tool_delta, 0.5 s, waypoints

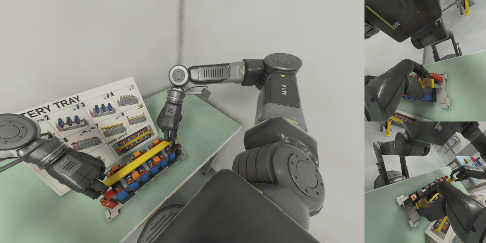R -18 407 292, 0 100 0, -32 0 -95, 22, tips 15 29 124, 24 66 125, 6 66 125, -10 40 58, -22 41 53. L -238 405 95, 0 100 0, -92 0 39, 22, tips 16 -28 124, 24 -65 126, 6 -65 125, -9 -40 58, -21 -39 53. Base. Head -42 45. Camera 529, 3 74 67, 100 -4 0

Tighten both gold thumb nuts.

R501500499499499573503t500499500i500502500m500502500r500500500l500499500 L499498500500501570503t500501500i500498500m500498500r501500500l500500500 B500500500 E501500
